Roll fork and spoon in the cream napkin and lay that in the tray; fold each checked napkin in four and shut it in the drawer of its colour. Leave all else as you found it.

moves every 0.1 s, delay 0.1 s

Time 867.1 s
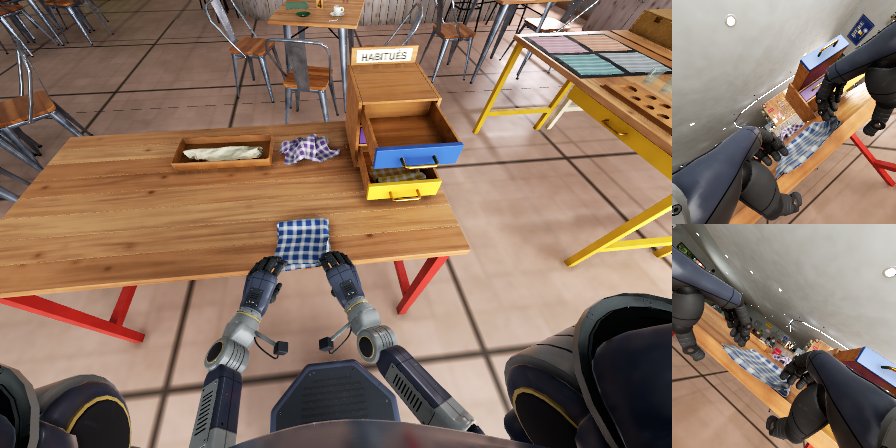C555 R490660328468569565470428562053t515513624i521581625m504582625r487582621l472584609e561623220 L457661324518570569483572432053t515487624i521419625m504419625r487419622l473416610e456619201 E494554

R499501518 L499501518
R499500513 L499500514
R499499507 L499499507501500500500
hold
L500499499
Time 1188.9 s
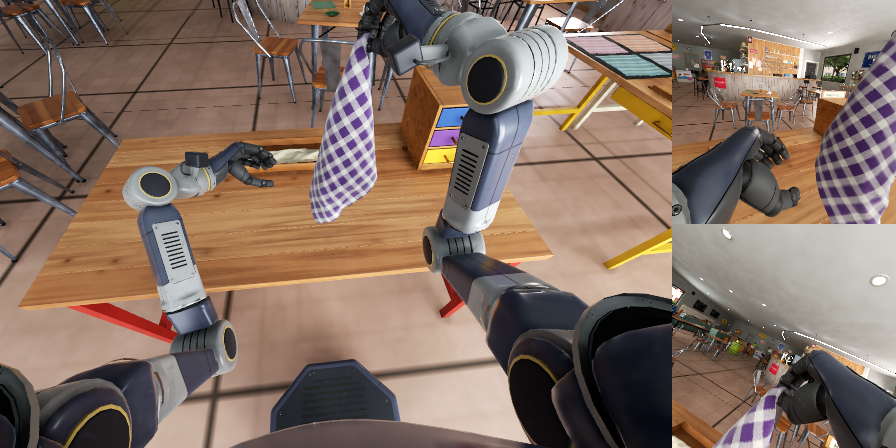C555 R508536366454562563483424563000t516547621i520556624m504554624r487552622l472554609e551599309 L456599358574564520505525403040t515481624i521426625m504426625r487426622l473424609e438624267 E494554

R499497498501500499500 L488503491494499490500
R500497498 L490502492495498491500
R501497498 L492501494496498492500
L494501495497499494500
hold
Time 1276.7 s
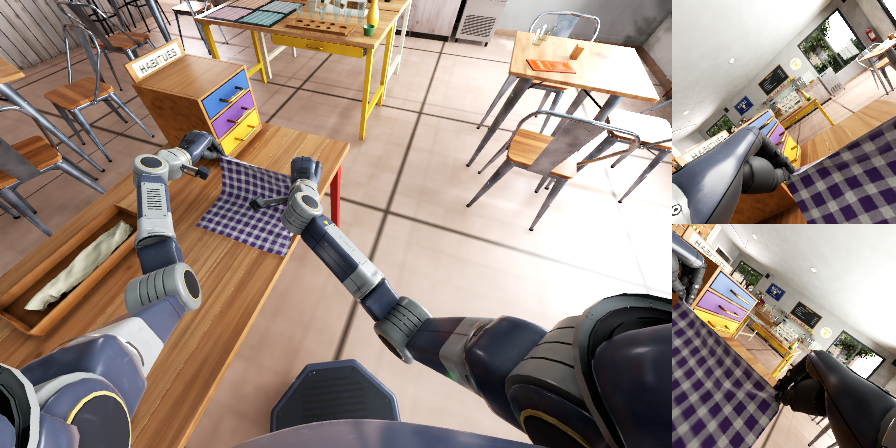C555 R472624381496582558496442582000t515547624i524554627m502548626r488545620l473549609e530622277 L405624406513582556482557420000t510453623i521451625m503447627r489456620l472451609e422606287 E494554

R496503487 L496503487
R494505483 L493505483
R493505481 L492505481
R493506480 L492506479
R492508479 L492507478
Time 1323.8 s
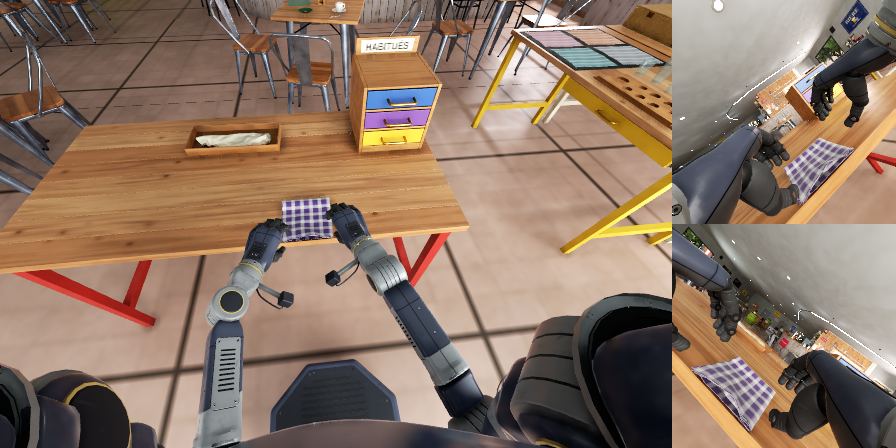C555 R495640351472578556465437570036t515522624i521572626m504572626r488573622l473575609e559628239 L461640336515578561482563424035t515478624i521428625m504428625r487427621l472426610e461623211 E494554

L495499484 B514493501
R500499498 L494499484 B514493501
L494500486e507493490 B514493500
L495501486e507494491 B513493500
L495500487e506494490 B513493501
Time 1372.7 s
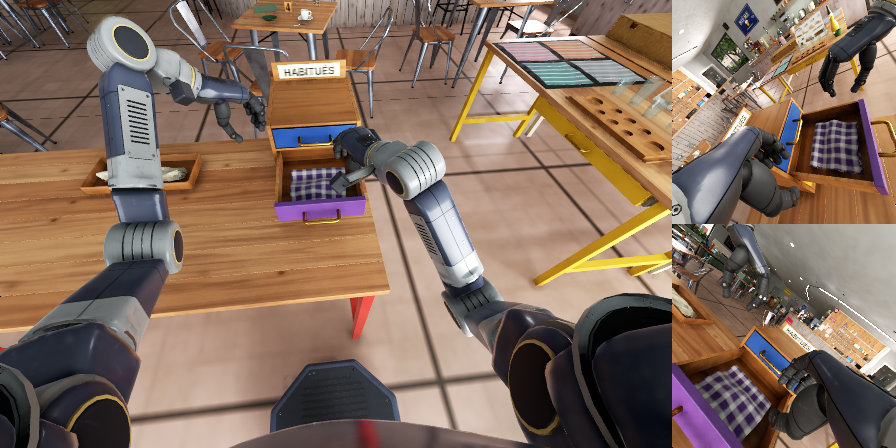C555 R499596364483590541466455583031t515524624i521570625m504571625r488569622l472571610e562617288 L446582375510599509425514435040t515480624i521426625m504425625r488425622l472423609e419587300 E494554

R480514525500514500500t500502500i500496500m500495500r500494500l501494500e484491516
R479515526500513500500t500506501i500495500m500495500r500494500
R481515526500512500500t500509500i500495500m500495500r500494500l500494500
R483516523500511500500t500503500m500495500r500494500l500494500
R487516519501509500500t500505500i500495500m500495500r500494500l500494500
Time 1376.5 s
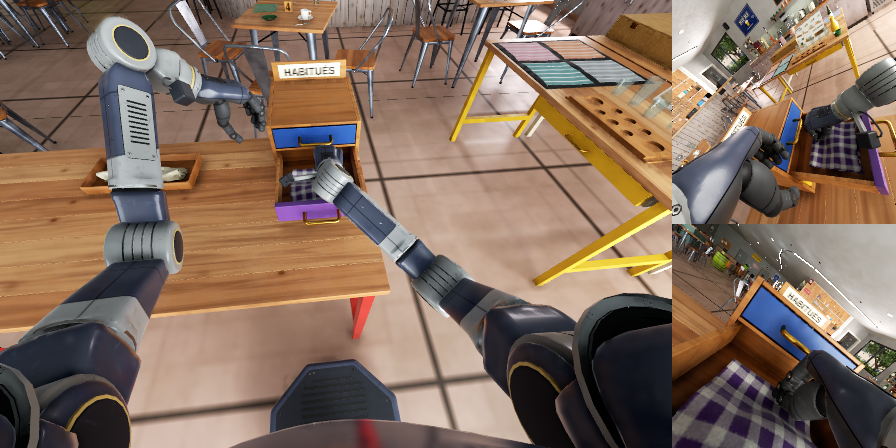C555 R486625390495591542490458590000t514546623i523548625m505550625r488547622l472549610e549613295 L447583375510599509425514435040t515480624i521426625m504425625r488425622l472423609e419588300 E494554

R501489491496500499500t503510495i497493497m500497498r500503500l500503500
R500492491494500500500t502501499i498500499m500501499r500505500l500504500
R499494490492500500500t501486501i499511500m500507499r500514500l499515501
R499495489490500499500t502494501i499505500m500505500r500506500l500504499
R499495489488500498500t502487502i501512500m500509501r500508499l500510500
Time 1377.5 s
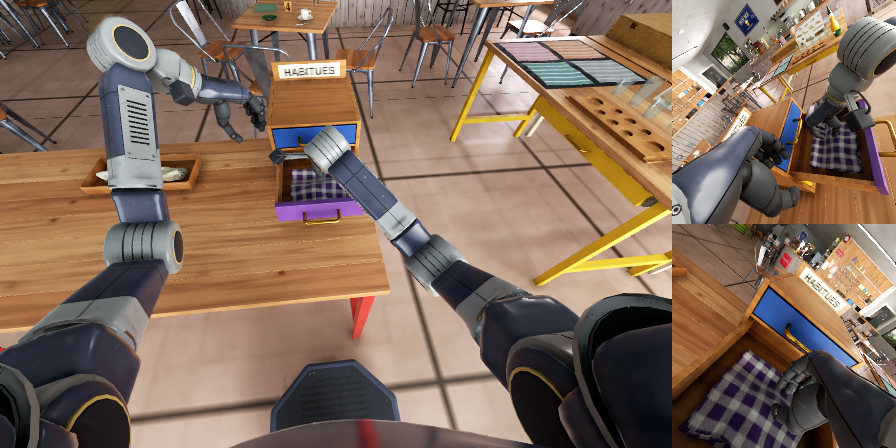C555 R485620379499600508490492599021t515529624i521565626m504565625r488565622l472567610e544605304 L447583375510599509425514435040t515480624i521426625m504425625r488425622l472423609e419588300 E494554

R499498495493500499500t500489500i500511500m500511500r500511500l501511500
R499498496496500500500t500484500i500516500m500516500r500516500l500517500
R500502497498500500500t500482500i500518500m500518500l500518499
R501506499r500513500
R501511499
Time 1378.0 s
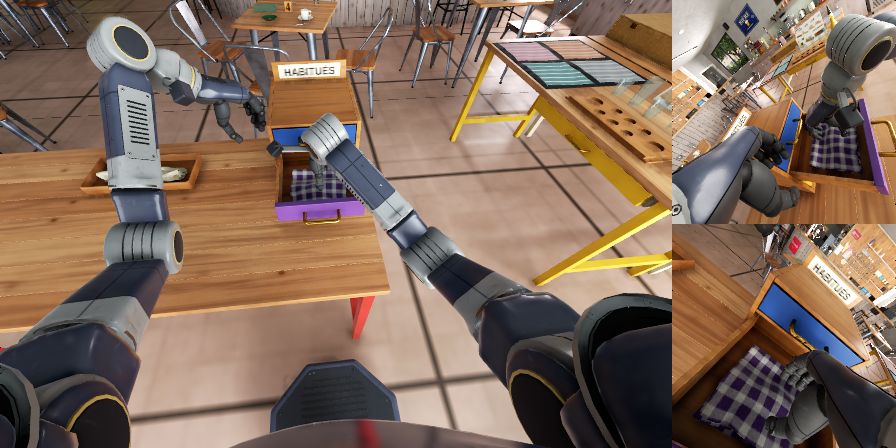C555 R485621377500600501489499599062t515508625i521586626m504586625r487584622l472589609e543603305 L447583375510599509425514435040t515480624i521426625m504425625r488425622l472423609e419588300 E494554

R501514499
R501516499r500501500
R501516499
R501513499e503502498
R501508499
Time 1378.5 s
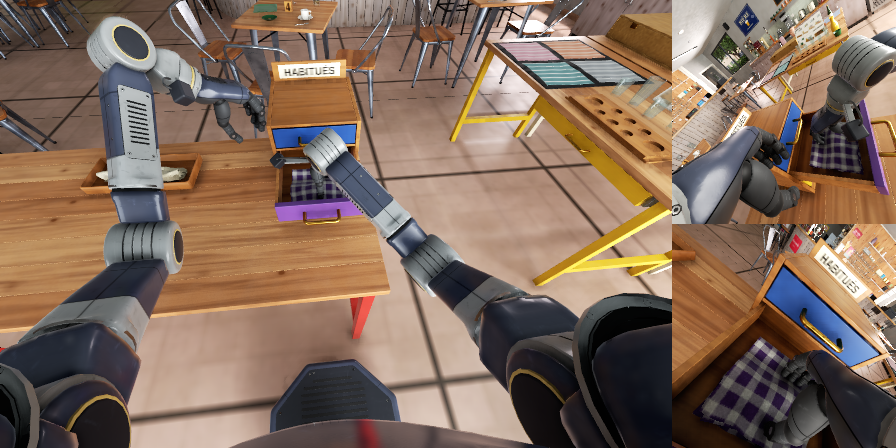C555 R485629377500600501489499599066t515506624i521587626m504587625r487588622l472590609e544606302 L447583375510599509425514435040t515480624i521426625m504425625r488425622l472423609e419588300 E494554

R501504499
Rt500498500i500502500m500502500r500502500l500502500
hold
R500504500t501495500i500504500m500504500r500504500l500503499
R500504501
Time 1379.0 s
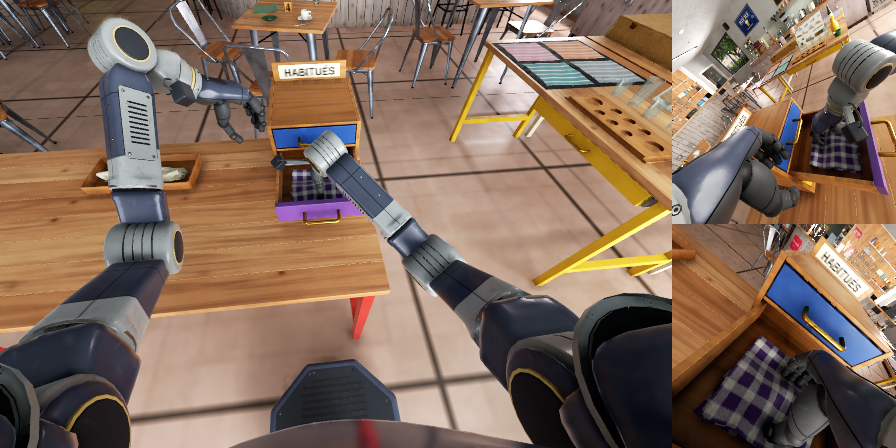C555 R485629378500600501489499599070t514504624i521590626m504589625r487590622l472592608e544606303 L446583375510599509425514435040t515480624i521426625m504425625r488425622l472423609e419588300 E494554

R501503501t501495500i500503500m500504500r500503500l500503499
R501503501t501494500i500503500m500504500r500503500l500503499
R500503501t501494500i500504500m500505500r500504500l500503499
R500503501t501493500i500504500m500506501l500502499
R500503501t501493500i500504500m500507501r500504500l500503499
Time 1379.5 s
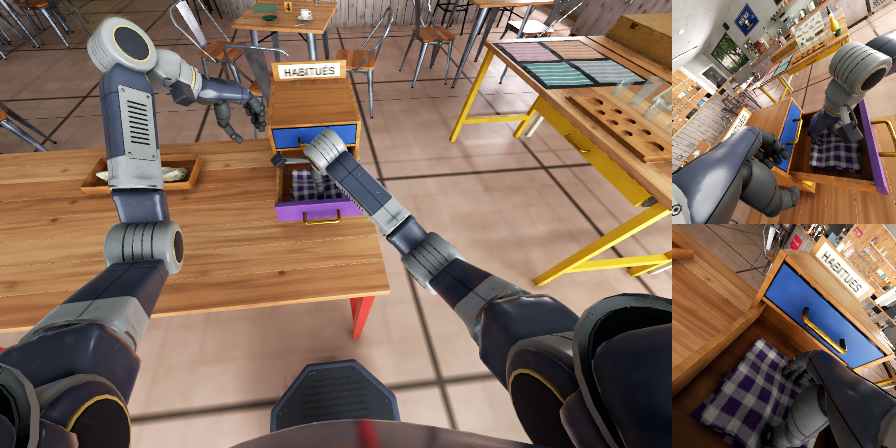C555 R484629379500600501489499599083t515497624i521595626m504595625r487596622l472596607e543605304 L446583375510599509425514435040t515480624i521426625m504425625r488425622l472423609e419588300 E494554

R500503501t501494499i500503500m500507500r500503500l500503499
R501503500m500507500
R501503499m500506500
Rt500502501i500498500m500501500r500494500l500496502
Rt500507502i500496501m500498500l500496502
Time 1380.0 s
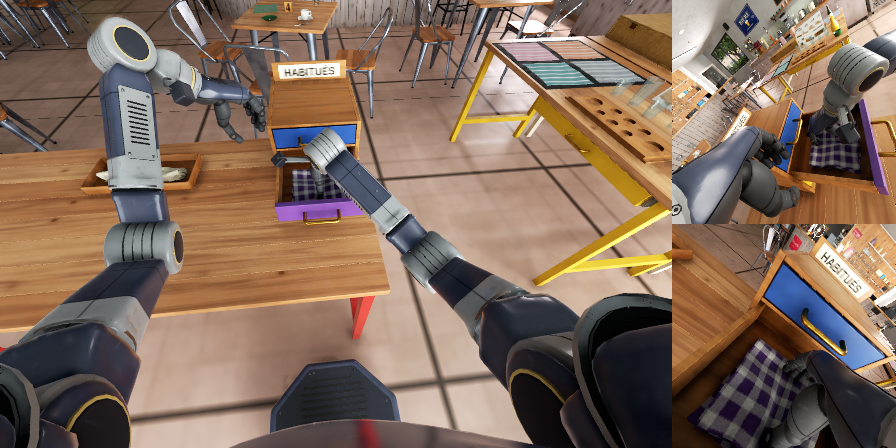C555 R484629380500600501489499599088t515494624i521597626m504597626r487597622l472597606e543605304 L446583375510599509425514435040t515480624i521426625m504425625r488425622l472423609e419588300 E494554

Rt500506501i500497500
Rt500506501
Rt500507501i500499500
Rt500505501r500499500l500499500
R501502499t500503501i500501500
R501499499t500502500
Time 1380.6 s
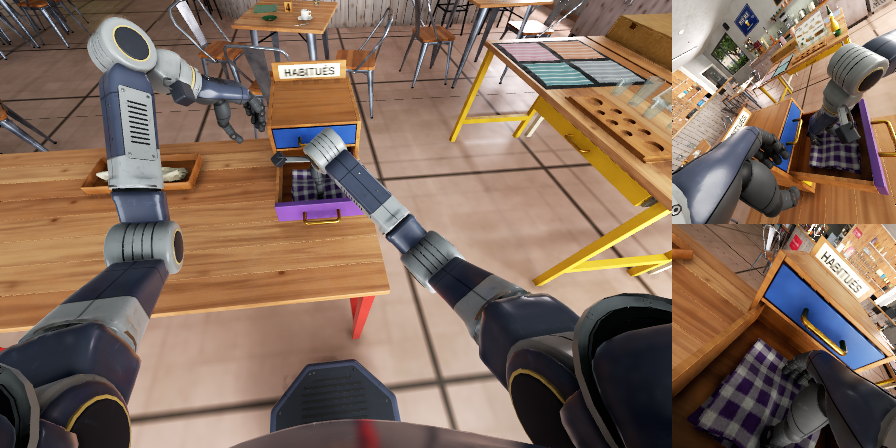C555 R484629380500600501489499599084t515496625i521594626m504596626r487592622l472592608e543605304 L446583375510599509425514435040t515480624i521426625m504425625r488425622l472423609e419588300 E494554

R501496499t500501500
R501491498t500501500
R501487498
R501485498t500499500
R501485497t500500499r500505500l500505498
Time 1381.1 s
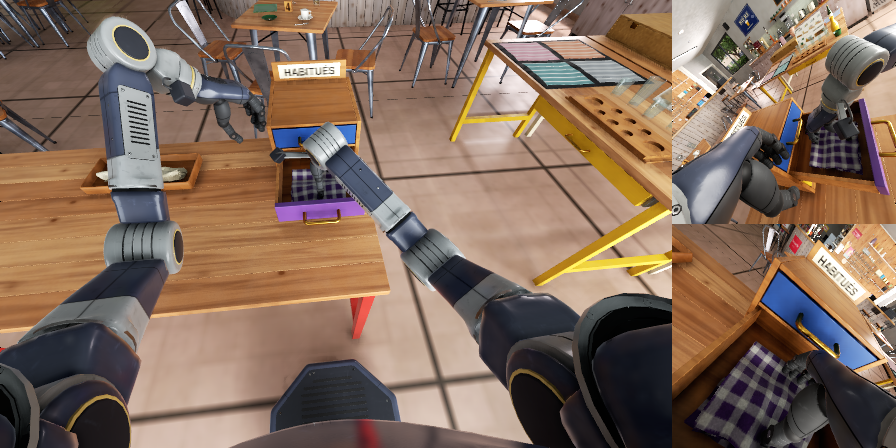C555 R485624379500600501489499599083t515497625i521595626m504596626r487592622l472593608e543604305 L447583375510599509425514435040t515480624i521426625m504425625r488425622l472423609e419588300 E494554

R501484495502500500500t500502500i500499500m500499500r500499500l500500501
R502482493504500501500t500501500m500498500r500502500l500502500
R505479490507500501500t500502501m500499500
R506478487510500501500t500509501i500497500m500498500r500499500l500499500
R506478485511500501500t500502500m500497500
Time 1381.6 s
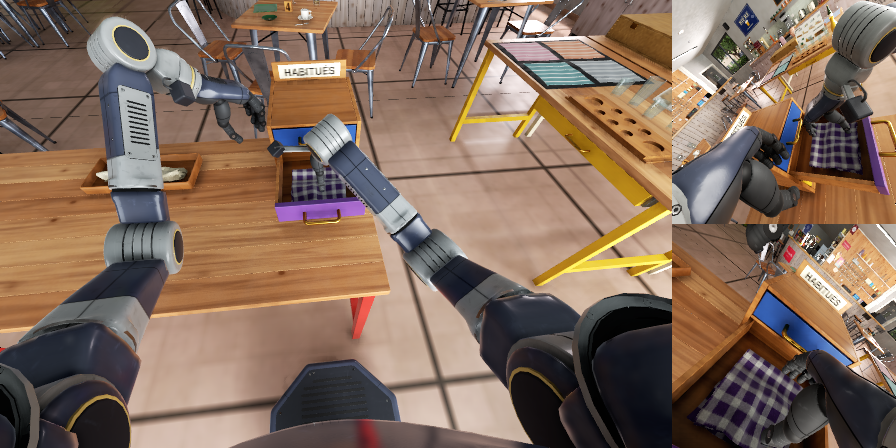C555 R486614376499599511489489599079t515500625i521594626m504594626r487594622l472593608e545605303 L447583375511599509425514435040t515480624i521426625m504425625r488425622l472423609e419588300 E494554

R507479486510500501500t500500499i500497500m500496500r500496500l500498501
R505483488509500501500t500498499i500497500m500496500
R503488491507500500500t500501499
R502493495504500500500t500503500
Rm500499500e503498502
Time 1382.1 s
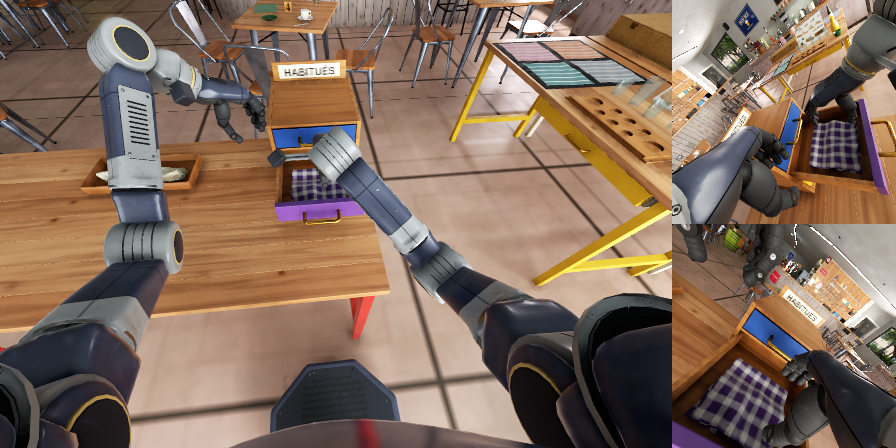C555 R488606371497597526490474596072t515503625i521590626m504589626r487590622l472591609e548609300 L446583375510599509425514435040t515480624i521426625m504425625r488425622l472423609e419588300 E494554

Rt500509501i500496500m500497500
Rt500502500i500501500m500499500
Ri500499500m500497500r500497500l500497501
R501503501499500500500t500500499i500497499m500495499r500496500l500495501
R501507503497500500500t500506500i500493500m500491500r500492500l500491500
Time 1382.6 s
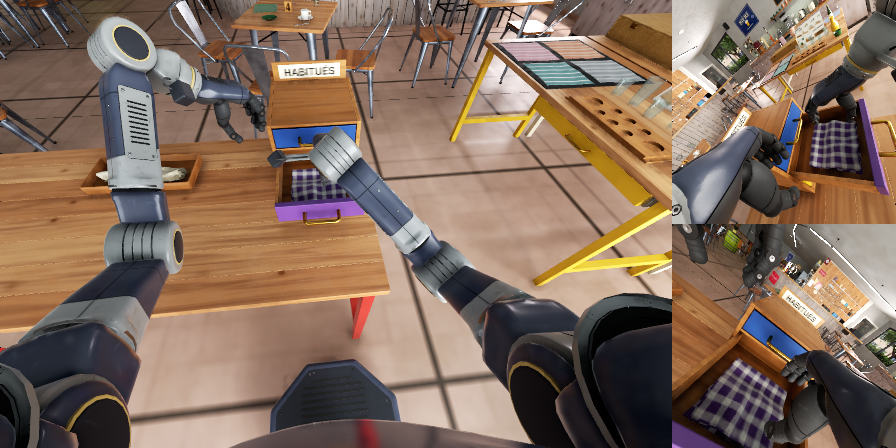C555 R488607372497597525490475596065t515506625i521587626m504586625r487588622l473588609e549609301 L446583375510599509425514435040t515480624i521426625m504425625r488425622l472423609e419588300 E494554

R501511504496500500500t500510500i500489500m500490500r500489500l500490500
R500512505496500499500t500511500i500488500r500488500l500490499
R500513506495500499500t500510500i500488500m500489500r500488500l500489500
R500513506495500500500t500510500i500487500r500487500l500493500
R501514506496500500500t500510500i500488500m500488500r500488500l500489500
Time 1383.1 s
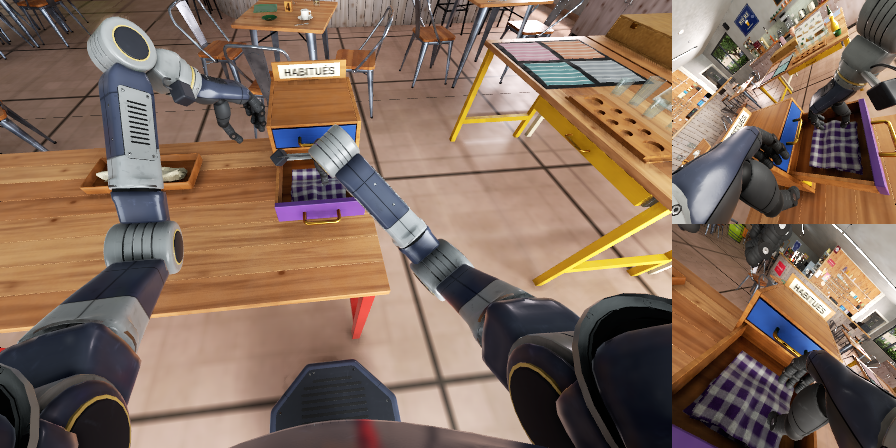C555 R488614375498599517490483598034t515521625i521570626m504570626r487570622l472572609e548608301 L447583375510599509425514435040t515480624i521426625m504425625r488425622l472423609e419588300 E494554

R501514505497500500500t500504500i500494500m500494500r500494499l500495500
R501512503497500500500t500505500i500493500m500494500r500494499l500495500
R501510502t500505500i500494500m500494500r500494500l500495500
R500509501t500506500i500493500r500495500
R500509499t500506500i500493500m500494500r500495500l500495500
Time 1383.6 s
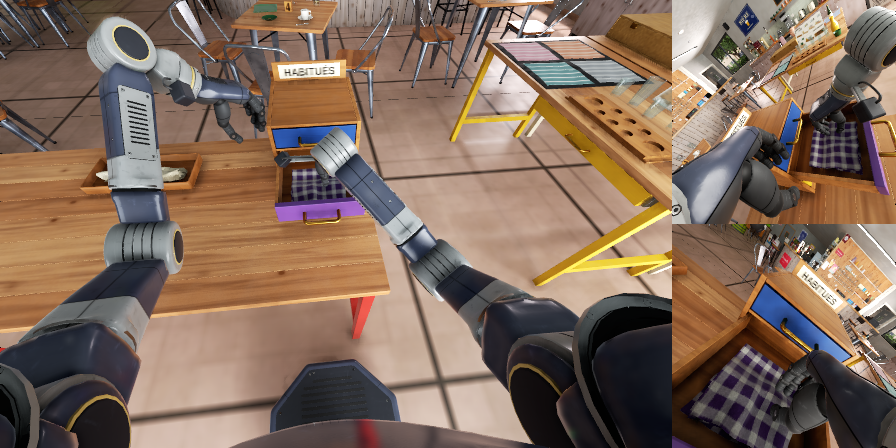C555 R488621377499599512490488599014t515530625i521558626m504560626r487559622l472563609e547608301 L446583375510599509425514435040t515480624i521426625m504425625r488425622l472423609e419588300 E494554

R501509499t500506500i500493500m500494500r500495500l500495500
R501509499t500506499i500494499m500494499r500495500l500495500
R501508499t500506499m500494499r500495500l500495500
R500507499t500506500l500495500
R501507499t500504500
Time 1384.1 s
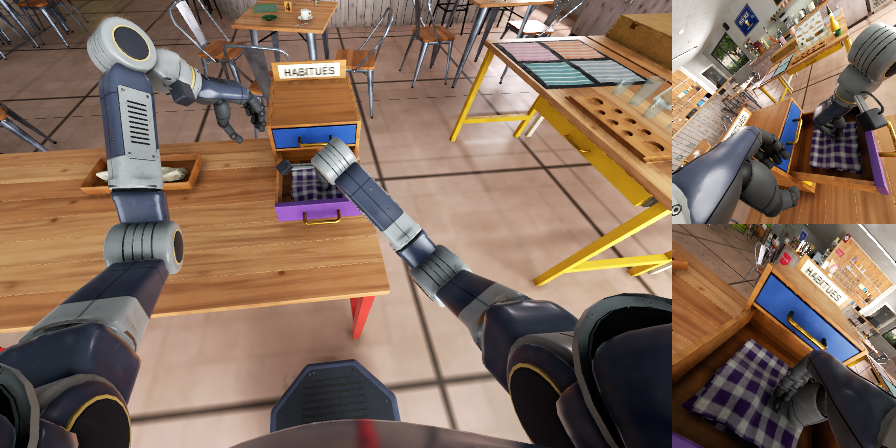C555 R488625377499599512489488599000t515538624i521551625m504551625r487552622l472555609e548610299 L446583375510599509425514435040t515480624i521426625m504425625r488425622l472423609e419588300 E494554

R501506499t500505500i500496499m500496500r500495500l501494500
R501505500t500506500
R500504500t500506500m500496500
R500503499t500507499
Rt501510496i499495498m500498499l500499500
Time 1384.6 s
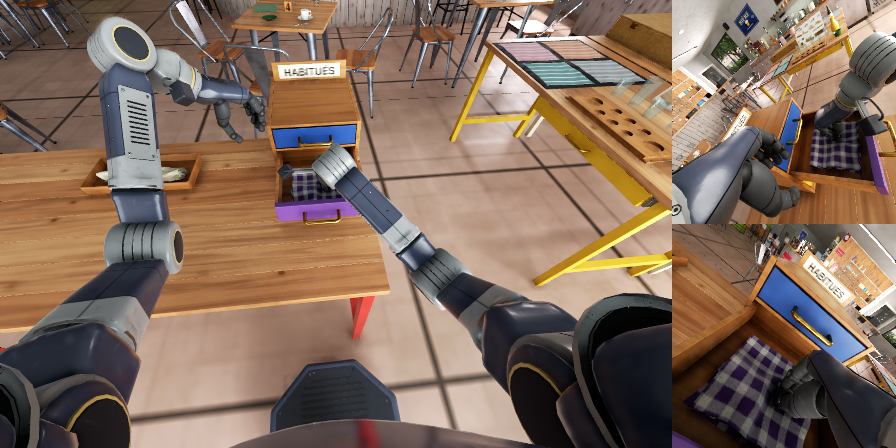C555 R488628377499599512489488599000t515541626i522551626m504548626r487547622l473549609e548611298 L446583375510599509425514435040t515480624i521426625m504425625r488425622l472423609e419588300 E494554

R501501499t502520493i498489496m500494497
R501501499t503526489i498485494m500492496
Rt503525490
hold
Ri494491496
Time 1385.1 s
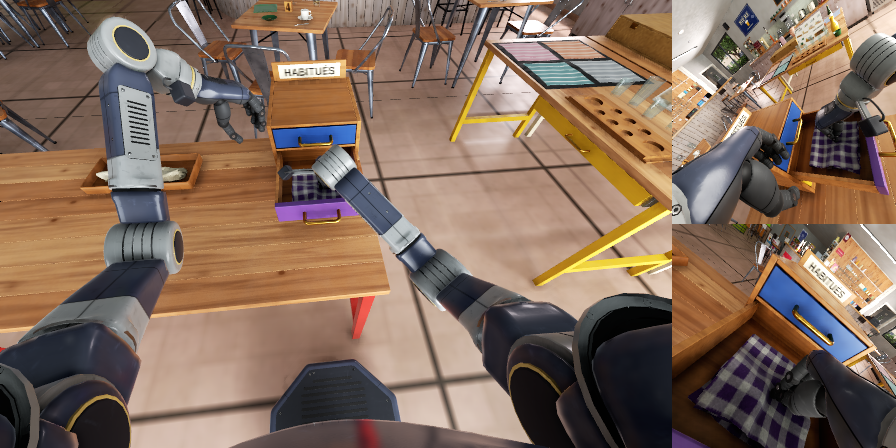C555 R488629377499599512489488599000t515550623i525546624m503546625r487547622l473549609e548611298 L446583375510599509425514435040t515480624i521426625m504425625r488425622l472423609e419588300 E494554

hold
hold
Ri498488495
Rt505516493m502494497
hold
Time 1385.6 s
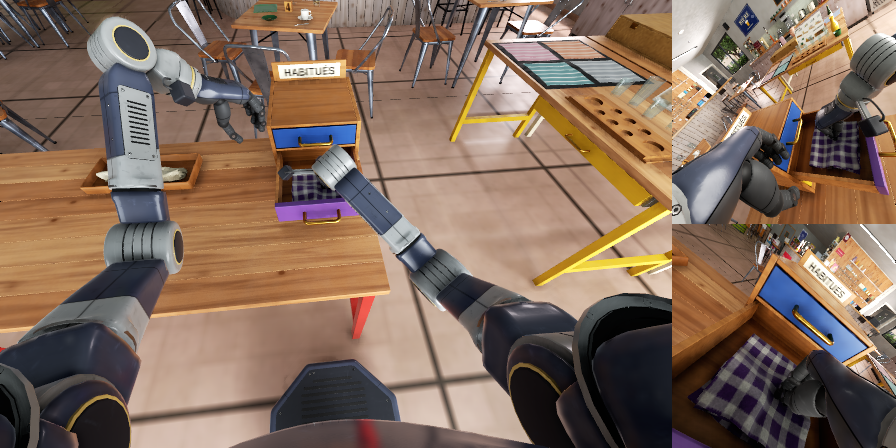C555 R488629377499599512490488599000t511551623i518548625m502548626r487547622l473549609e548611298 L446583375510599509425514435040t515480624i521426625m504425625r488425622l472423609e419588300 E494554

Rt506517493
hold
hold
Ri501487494
hold
hold
hold
hold
Rt505516493
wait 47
R501494499
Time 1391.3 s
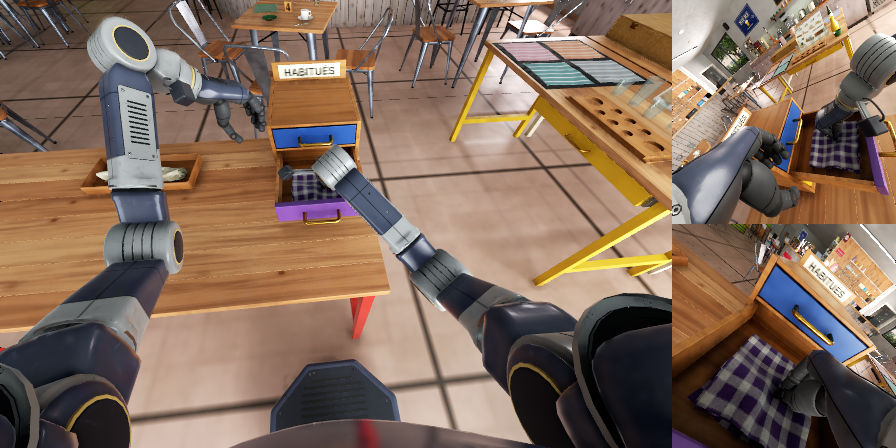C555 R488629377499599512490488599000t512552623i520548625m502548626r487547622l473549609e548611298 L446583375510599509425514435040t515480624i521426625m504425625r488425622l472423609e419588300 E494554

R501488498
R501483498
R500482497
R500481497
R500480497e500491509
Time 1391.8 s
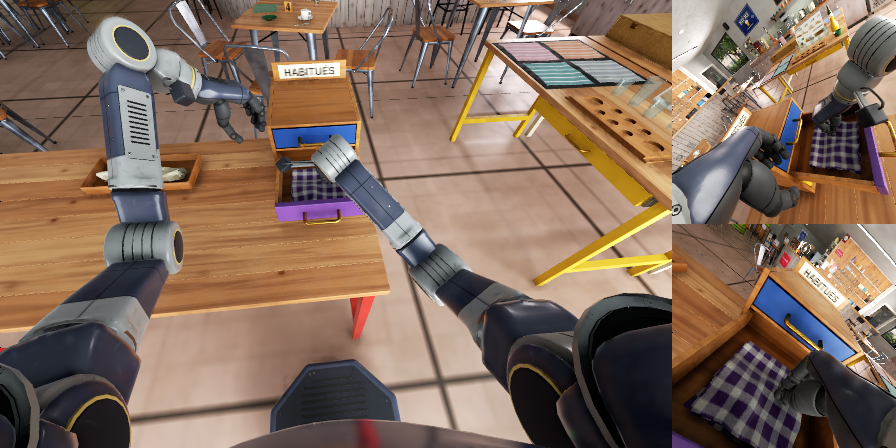C555 R488620376499599512490487599000t512552623i520548625m502548626r487547622l473549609e547609300 L446583375510599509425514435040t515480624i521426625m504425625r488425622l472423609e419588300 E494554

R501481494502500500500t505509496i500491496m502496497r500502500l500502500e502494506
R501481491505500500500t504499500i501497499m502499499r500503500l500504500
R500481487508500501500t503485502i501508500m501509500r500508500l500510500
R499480484511500501500t502489502i500505500m501505500r500505500l500505500
R499481483513500501500t502483502i500513502m500510501r500508500l498509500
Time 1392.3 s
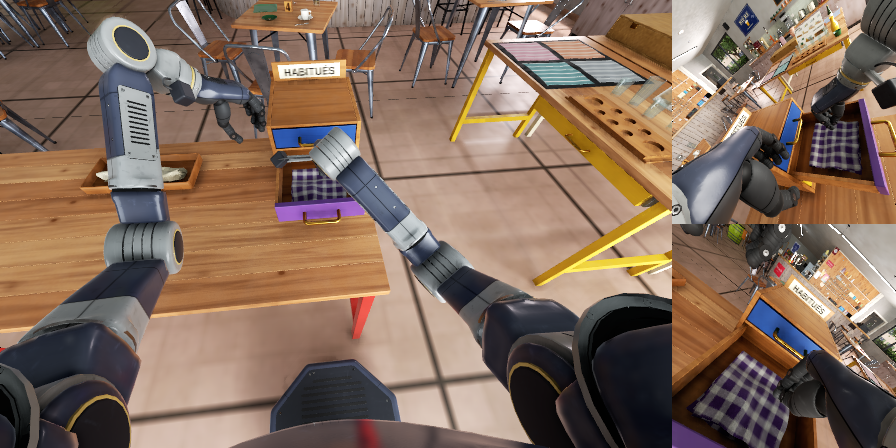C555 R488610372498597524490476597000t513551621i521550624m503550624r487553622l473556609e549610299 L446583375510599509425514435040t515480624i521426625m504425625r488425622l472423609e419588300 E494554

R499484484513500501500t502486504i500507502m500506502r500504500l500503500
R499487486511500501500t502481504i500511501m500510501r500508500l500507500
R499490489508500501500m500510502
R500494494m501506500
R500498498501500500500t500497500
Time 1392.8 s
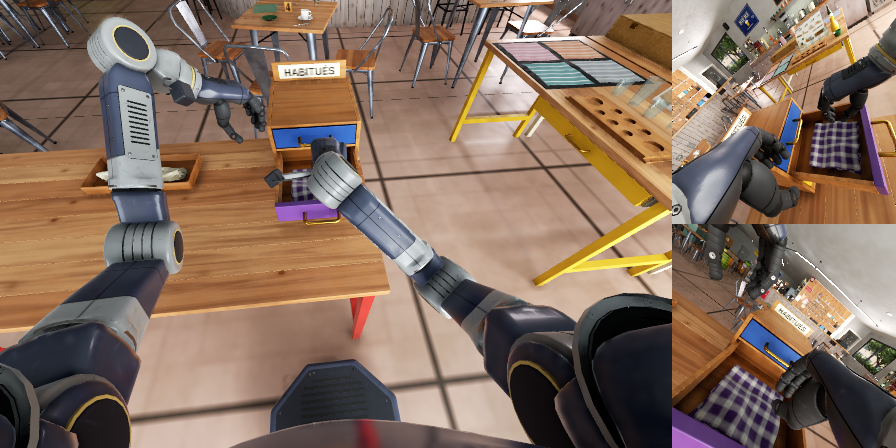C555 R487604366496591540490459591013t515533624i521561625m504561625r487562622l472564609e550614295 L446583375510599509425514435040t515480624i521426625m504425625r488425622l472423609e419588300 E494554

hold
hold
R500500489504500500500t500497500i500503500m500502500r500503500l500503500
R500500479508500501500t500495500i500505500m500504500r500505500l500505500
R499500472510500501500t500495500m500505500r500505500l500505500
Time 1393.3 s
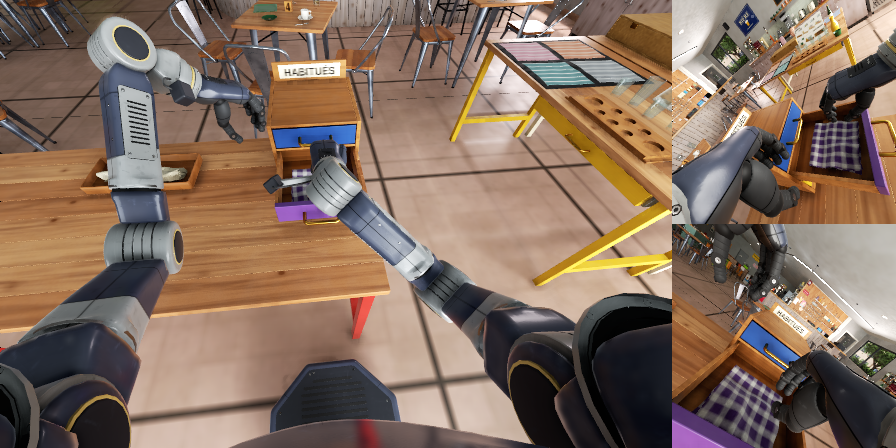C555 R487604362495589546490454588019t515530624i521564625m504564625r487565622l472566609e551617291 L447583375510599509425514435040t515480624i521426625m504425625r488425622l472423609e419588300 E494554

R498500469511500501500t500496500i500504500r500504500l500504500e506516473
R497501467513500501500t500496500i500504500m500504500r500504500l500504500e506517469
R497501468513500501500t500496500i500504500m500504500r500504500l500504500e505517465
R498501471512500501500t500495500i500505500m500505500r500504500l500504500e504515463
R499502474512500501500m500503500e504512461
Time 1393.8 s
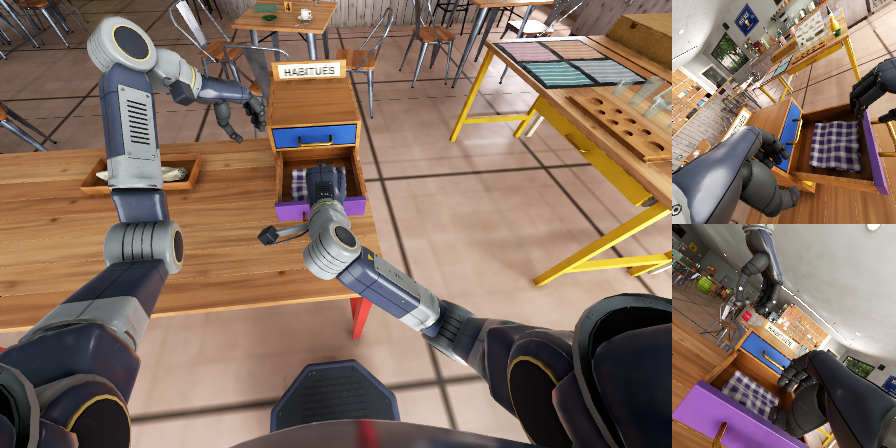C555 R486603347493576565492435576032t515524624i522570625m504571625r487571622l472573609e554626273 L446583375511599509425514435040t515480624i521426625m504425625r488425622l472423609e419588300 E494554

R499506478511500501500e503511456
R499511482510500502500
R499518484510501502500
R499522485510501501500
R498526486509500500500
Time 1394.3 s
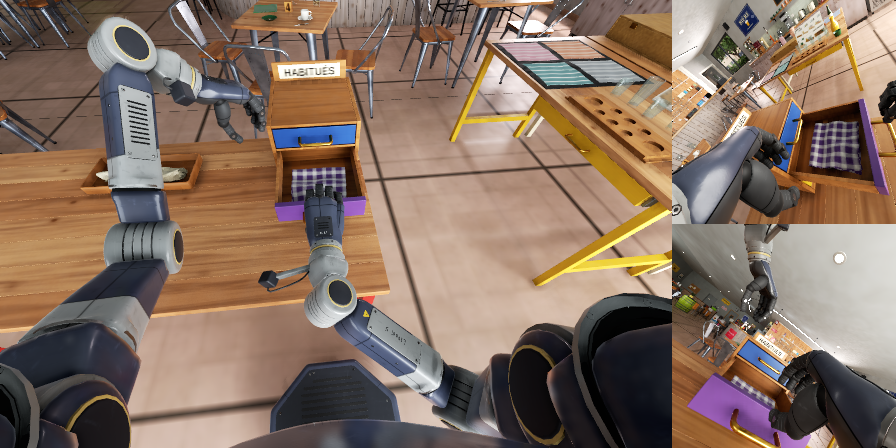C555 R485610338492562578494421562036t515521624i522573625m504572625r487573622l472574609e551629240 L446583375510599509425514435040t515480624i521426625m504425625r488425622l472423609e419588300 E494554

R499528488508499500500
R499524490507499500500
R500518492505500501500
R501510496503500501500
hold
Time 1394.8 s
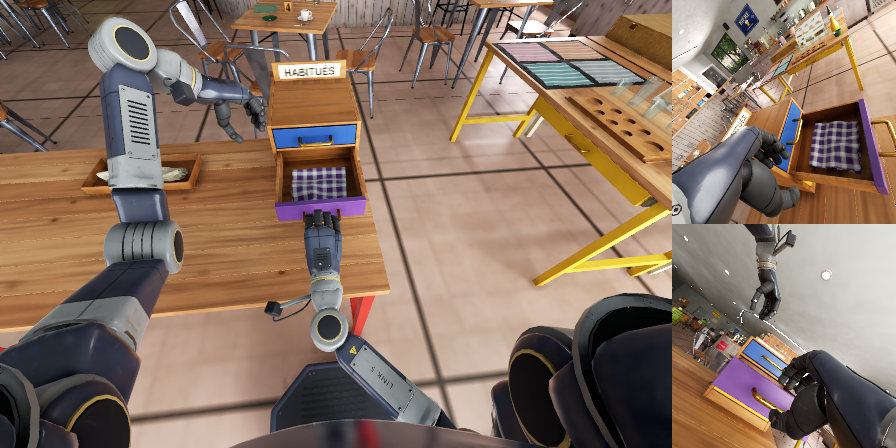C555 R484621333491553584494415553036t515521624i522573625m504572625r487573622l472574609e550626226 L446583375510599509425514435040t515480624i521426625m504425625r488425622l472423609e419588300 E494554

hold
hold
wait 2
R502498500
hold
R502500499
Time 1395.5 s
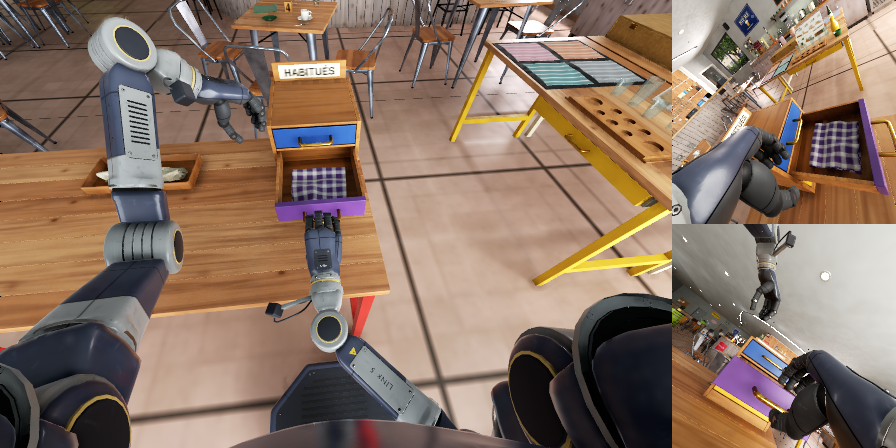C555 R484621334491553584494415553036t515521624i522573625m504572625r487573622l472574609e551626226 L446583375510599509425514435040t515480624i521426625m504425625r488425622l472423609e419588300 E494554

hold
hold
R500502503
R500505508
R500507512
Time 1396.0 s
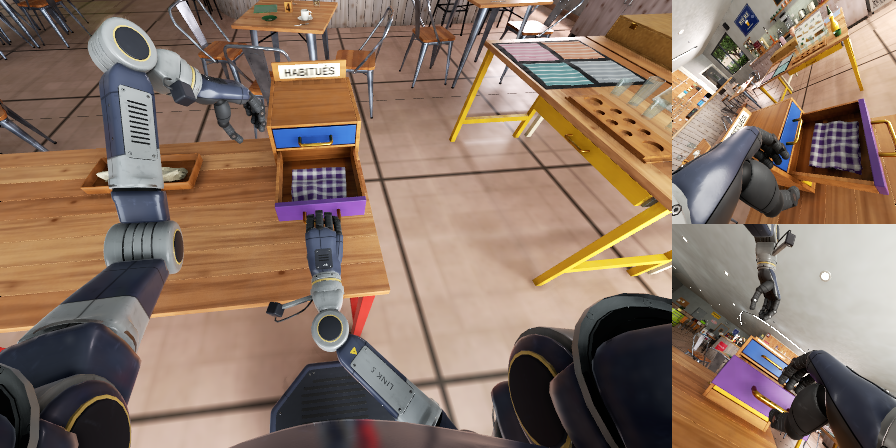C555 R484622335491553584494415553036t515521624i522573625m504572625r487573622l472574609e551627228 L446583375510599509425514435040t515480624i521426625m504425625r488425622l472423609e419588300 E494554

R499509514
R499509514
R500509513
R500506509
R500504506
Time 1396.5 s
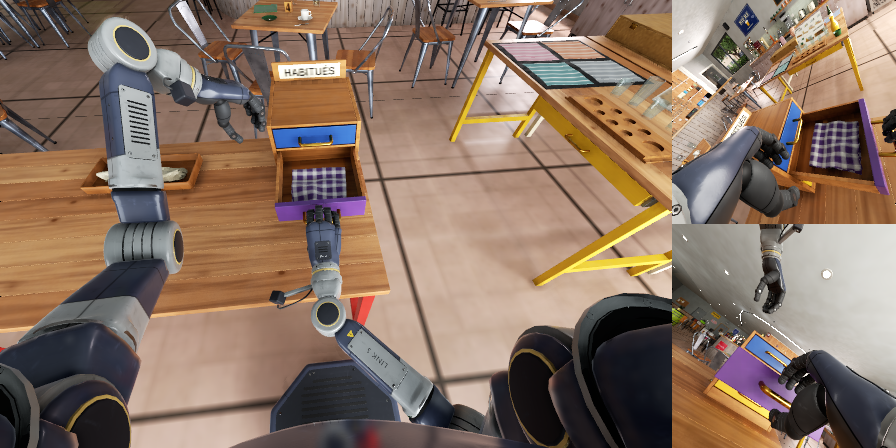C555 R484626342491553584494415553036t515521624i522573625m504572625r487573622l472574609e551629236 L446583375510599509425514435040t515480624i521426625m504425625r488425622l472423609e419588300 E494554

hold
hold
hold
Rt500505500i499497500m500495500r500495500l500495500
hold
Rt500505500m500495500r500495500l501495500
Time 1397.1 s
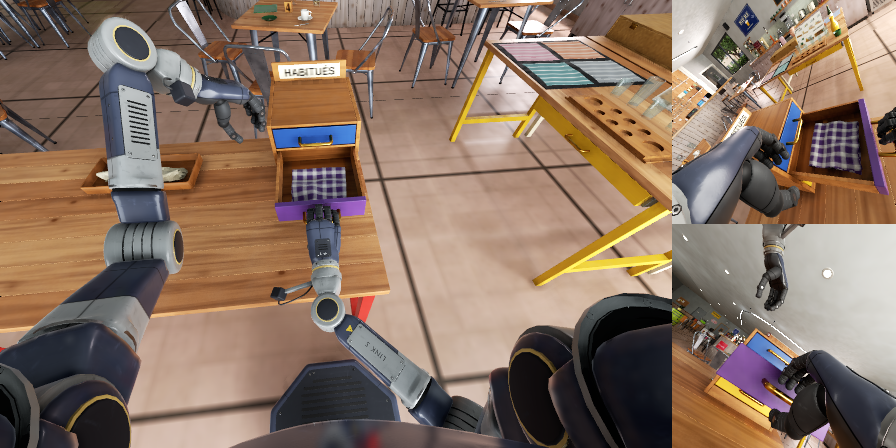C555 R484627344491553584494415553032t515523624i521571625m504570625r487570622l472572609e551629237 L446583375510599509425514435040t515480624i521426625m504425625r488425622l472423609e419588300 E494554

Rt500504500i500497500m500495500r500495500l501494500
Rt500504500m500495500r500495500
Rt500504500i500497500m500495500r500495500l500495500
Rt500504500i500497501m500495500r500495500l500495500
Rt500504500i500497500m500495500r500495500l500495500
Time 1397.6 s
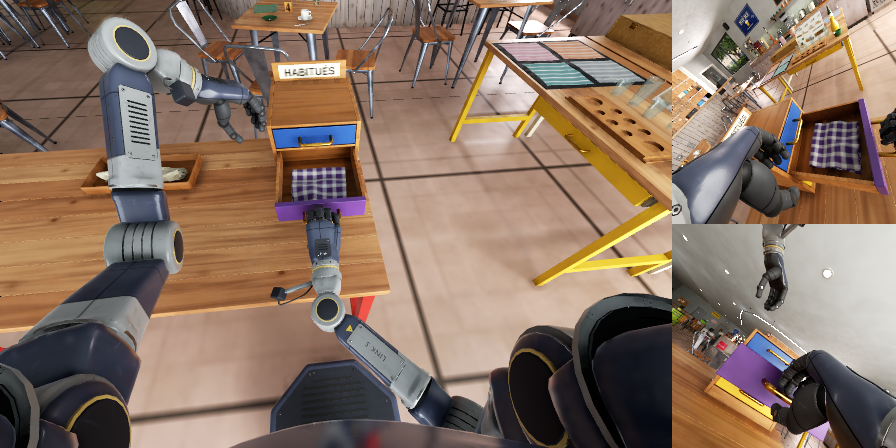C555 R484627344491553584494415553020t515530624i521567625m504562625r487563622l473564609e551629237 L446583375510599509425514435040t515480624i521426625m504425625r488425622l472423609e419588300 E494554

Rt500504500i500496500m500495500r500495500l500494500
Rt500504500i500495500m500495500r500495500l500494500
Rt500504500m500495500r500495500l500494500
Rt500504500i500495500m500495500r500494500l500495500
Rt500504500i500495500m500495500r500499499
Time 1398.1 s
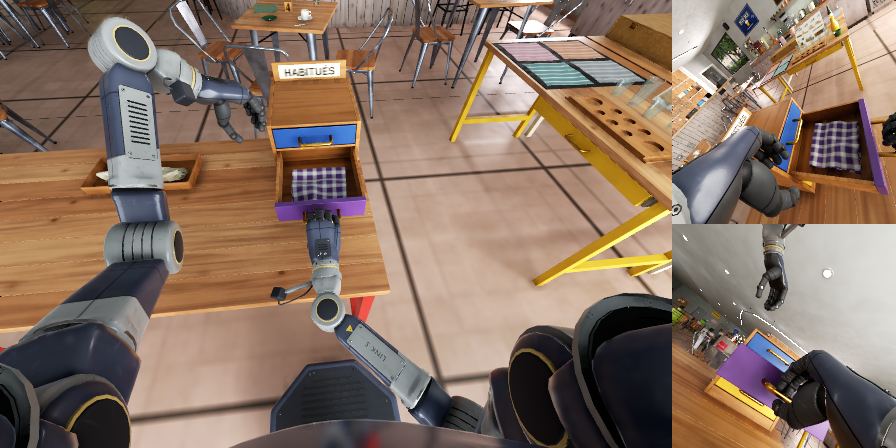C555 R484627344491553584494415553007t515536624i521561625m504555626r487556622l472555610e551629237 L446583375510599509425514435040t515480624i521426625m504425625r488425622l472423609e419588300 E494554

Rt499500500i500495500m500499500
Rt500499500i500495500m500500499
Ri500494500
Rt500502500m500499500
Rt501515495i500494497m500495498r501498499l500498499
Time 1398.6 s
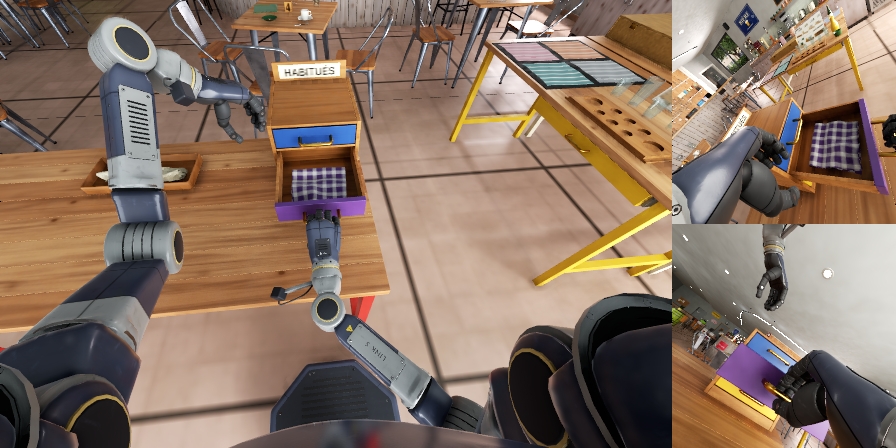C555 R484627344491553584494415553003t515535625i521554626m504554626r487556622l472553610e551629237 L446583375510599509425514435040t515480624i521426625m504425625r488425622l472423609e419588300 E494554

Rt503527489i499488494m500492496r501497499
R500500502t504534483i499483491m501489495r501495498l501498499
R500499508i499485492m501491495l501497499
R499498515i500485493m501492496
R499498521m500494497l502497499
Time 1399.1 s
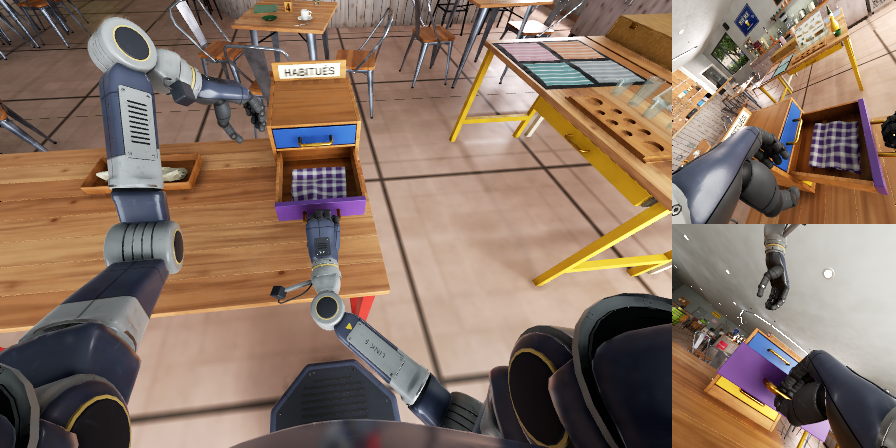C555 R483628346491553584494415553000t515540624i519550624m505549624r488554621l472553609e552630242 L446583375510599509425514435040t515480624i521426625m504425625r488425622l472423609e419588300 E494554

R498498524i499488494
R498498525500500501500
R498498526
R498497528e504495537
R498497529e503493537
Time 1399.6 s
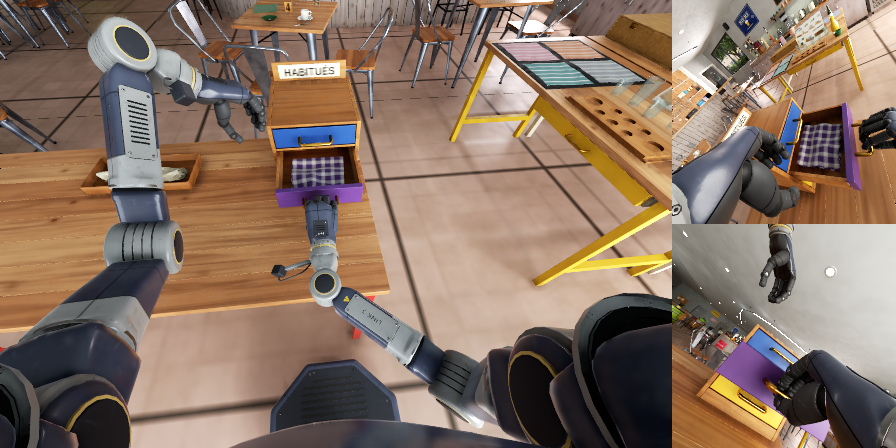C555 R482628360492553584494415553000t516540624i523550624m504548624r488554621l473553609e554629261 L446583375510599509425514435040t515480624i521426625m504425625r488425622l472423609e419588300 E494554

R498498529
R498498529
R498498529
R498498529
R499498528
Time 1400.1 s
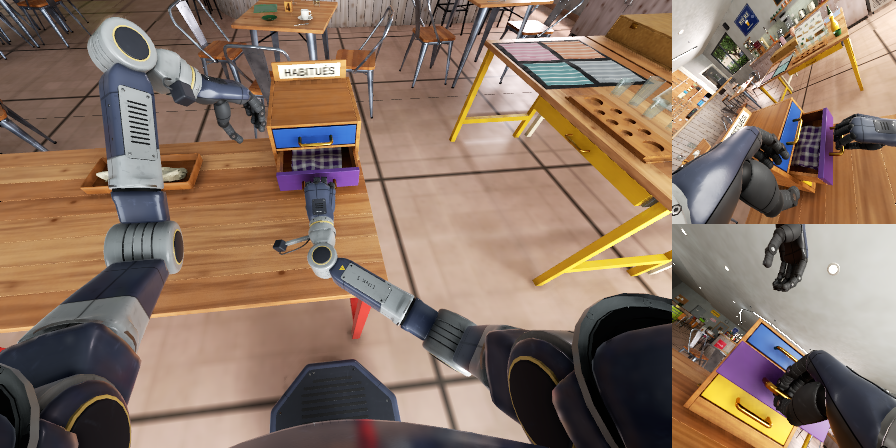C555 R480628376492553584494415553000t516540624i523550623m504548624r488554621l473553609e553624277 L446583375510599509425514435040t515480624i521426625m504425625r488425622l472423609e419588300 E494554

R499498527
R499498525
R499498522
R499498519
R500498516
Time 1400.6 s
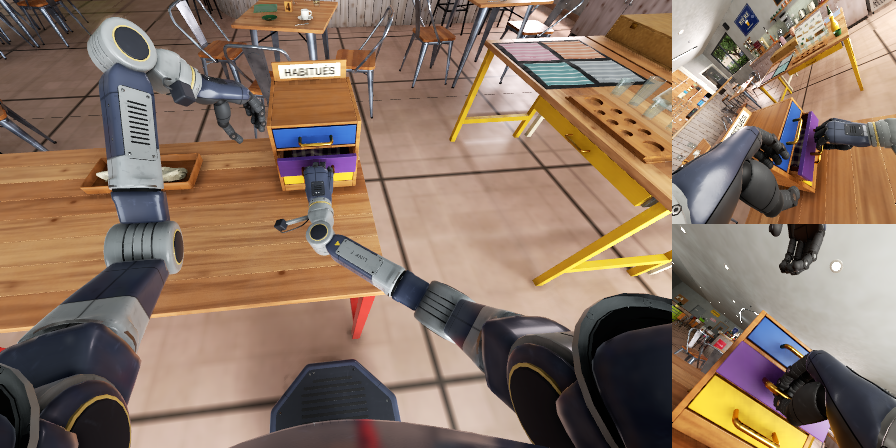C555 R479628390492553584494415553000t516540624i523550623m504548624r488554621l473553609e549619288 L447583375510599509425514435040t515480624i521426625m504425625r488425622l472423609e419588300 E494554

R500497513
R500497510
R501497507t505532483i497489495m500496497r500497499l502497499
R501497505
R501497504
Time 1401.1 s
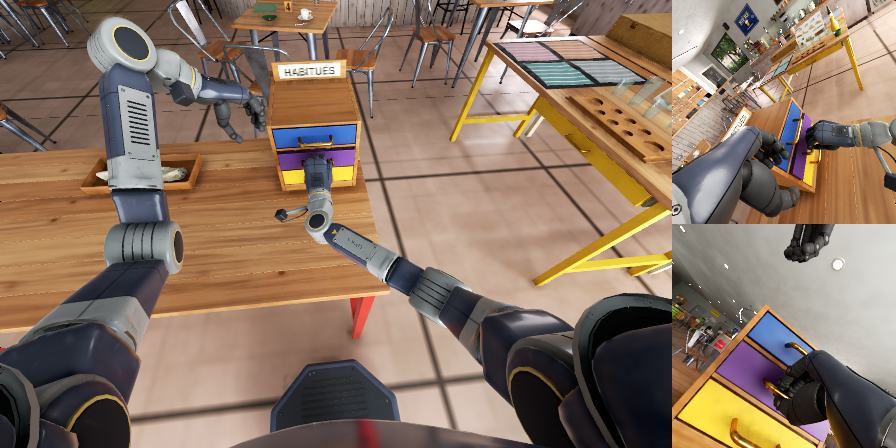C555 R478628396492553584493415553000t516540623i522550624m504548624r488554621l473553609e547616291 L447583375511599509425514435040t515480624i521426625m504425625r488425622l472423609e419588299 E494554

R501497503
R501497503
hold
Ri498489495m501496498r501496498
hold
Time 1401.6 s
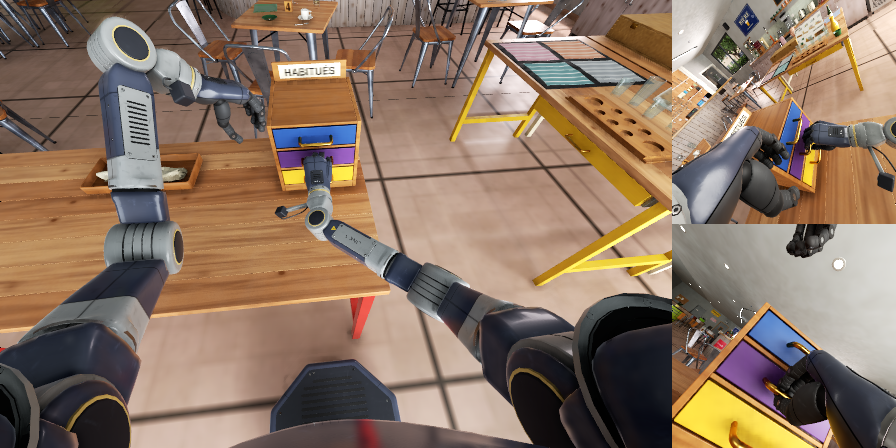C555 R478628398492553584493415553000t516540623i521550624m504548624r487554621l473553609e547615293 L447583375511599509425514435040t515480624i521426625m504425625r488425622l472423609e419588299 E494554

hold
hold
R501497500
Rt504531484i501490496l501497499
R502497500
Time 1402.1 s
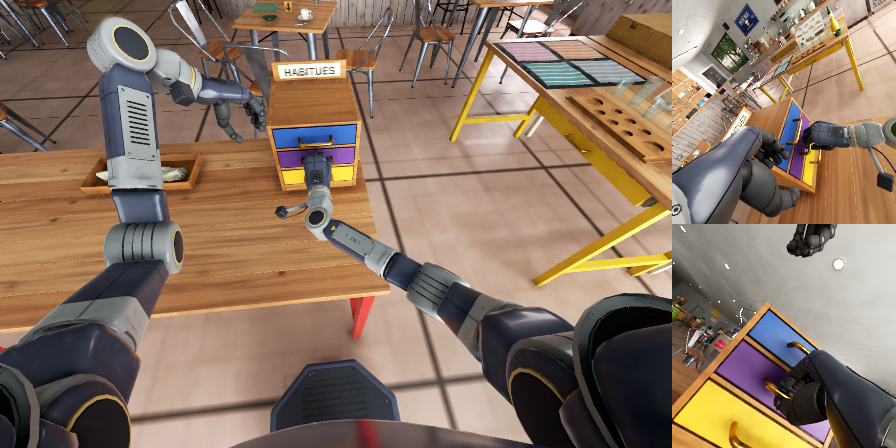C555 R478628398492553584493415553000t516540623i520550624m504548624r488553621l473553609e546615293 L447583375511599509425514435040t515480624i521426625m504425625r488425622l472423609e419588299 E494554

hold
Ri500490495
hold
Ri499490495
Rt503524489i499493497m500497499r500497499
Rt501509497i499498499m500499500r500499500l500499500
Rt500499500i500501500m500501500r500501500l500501500
Rt500498500i500502500m500502500r500502500l500502500
Rt500498499i500503500m500504499r500504500l500504500
Rt500498499i500505500m500505500r500505500l500505500
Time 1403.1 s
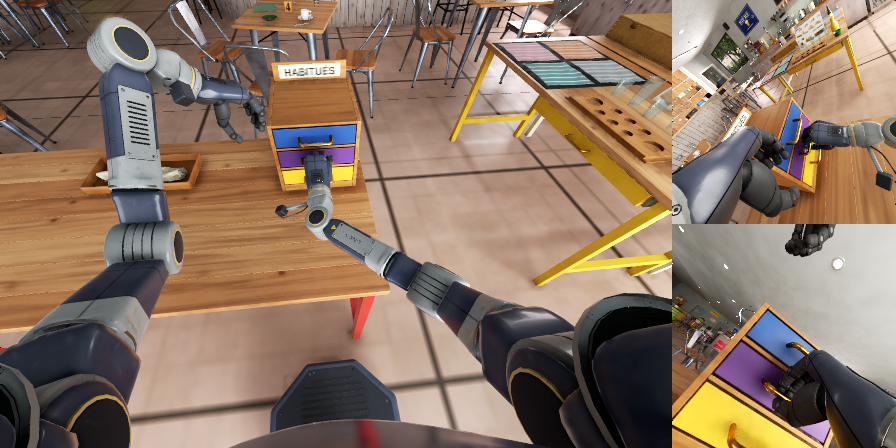C555 R478627398492553584494415553000t516536624i521551624m504550624r488555621l473554609e546615293 L447583375510599509425514435040t515480624i521426625m504425625r488425622l472423609e419588300 E494554

Rt499490500i500513501m500516501r500509500l499511500
Rt499482500i500518502m500515501r500514501l499513501
Rt499485500i500515501m500514500r500513501
Rt499494500m500509500l500510500
hold
